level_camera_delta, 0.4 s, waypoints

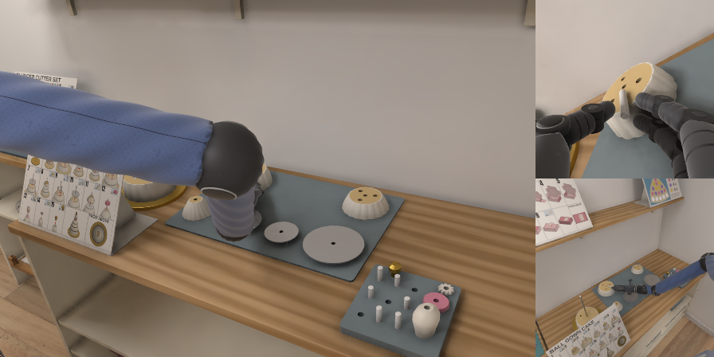R -147 721 1297, -1 23 97, 69 70 -16, 23, tips 0 -24 177, 15 23 178, -15 22 178. Base. Camera 788, -5 49 87, 100 10 0

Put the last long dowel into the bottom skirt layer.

R501500504500500500498t500502500i500498500m500498500 B500500500
